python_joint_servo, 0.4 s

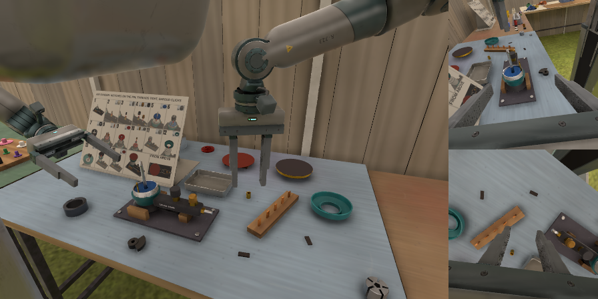R joints 80 24 -123 133 -124 71 -88, 341 -95 140, -1 0 -100, -44 90 1, 53. L joints 27 80 -89 105 164 -44 37, 272 307 130, 0 -91 -41, -100 0 0, 128. Torso joints 939. Base. Camera -105 -228 431, 83 36 -42, 38 -92 -2
right.servo_j([1.391, 0.413, -2.147, 2.328, -2.162, 1.240, -1.530])
right.gripper.move(0.053)
left.servo_j([0.464, 1.392, -1.547, 1.832, 2.861, -0.774, 0.649])
left.gripper.move(0.128)
torso.move(0.939)
base.move(0.000, 0.000, 0.000)

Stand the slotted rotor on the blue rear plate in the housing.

right.servo_j([1.299, 0.708, -2.218, 2.412, -2.362, 1.233, -1.640])
right.gripper.move(0.050)
